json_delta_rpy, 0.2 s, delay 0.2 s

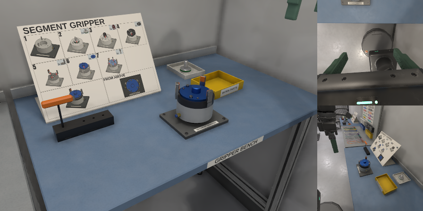R 369 101 364, 0 -1 -100, 0 -100 1, 110. Base. Camera 121 675 459, 68 -53 -51, -61 -79 1

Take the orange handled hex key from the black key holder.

{}
